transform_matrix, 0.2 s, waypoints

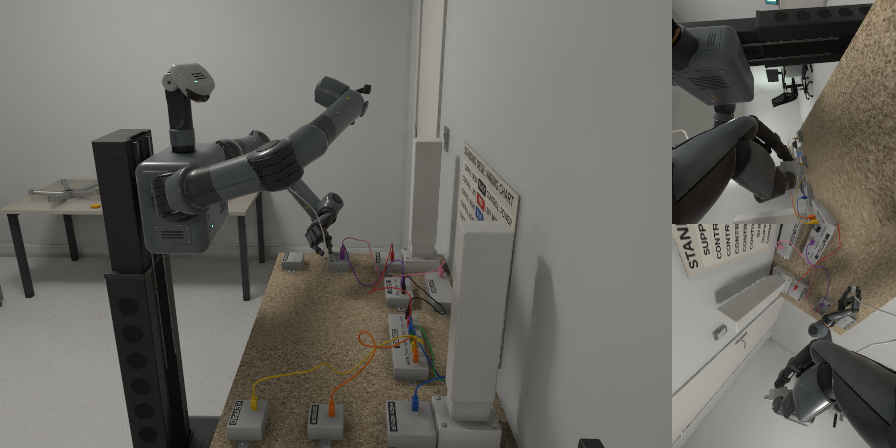R 497 197 621, 15 94 29, 5 29 -96, 3, tips 15 32 123, 24 58 125, 6 45 63, -14 43 56. L 414 200 147, 40 -76 -51, 80 57 -21, 3, tips 17 -32 123, 24 -58 125, 6 -45 63, -14 -43 56. Base. Camera 497 -1399 808, -3 94 -34, 100 3 0
right matrix: 0.987 0.048 0.155 0.497 -0.162 0.286 0.945 0.197 0.001 -0.957 0.290 0.621; gripper: 0.003; thumb: 0.015 0.032 0.123; index: 0.024 0.058 0.125; middle: 0.006 0.045 0.063; ring: -0.014 0.043 0.056
left matrix: -0.453 0.796 0.401 0.414 0.324 0.566 -0.758 0.200 -0.831 -0.213 -0.514 0.147; gripper: 0.003; thumb: 0.017 -0.032 0.123; index: 0.024 -0.058 0.125; middle: 0.006 -0.045 0.063; ring: -0.014 -0.043 0.056
base: 0.000 0.000 0.000

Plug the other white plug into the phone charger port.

right matrix: 0.971 -0.053 0.232 0.512 -0.201 0.335 0.920 0.197 -0.127 -0.941 0.315 0.582; gripper: 0.000; thumb: 0.018 0.041 0.121; index: 0.023 0.048 0.122; ring: -0.013 0.042 0.056
left matrix: -0.461 0.786 0.413 0.398 0.309 0.578 -0.755 0.213 -0.832 -0.220 -0.509 0.153; gripper: 0.000; thumb: 0.022 -0.051 0.117; index: 0.022 -0.039 0.117; ring: -0.013 -0.043 0.056
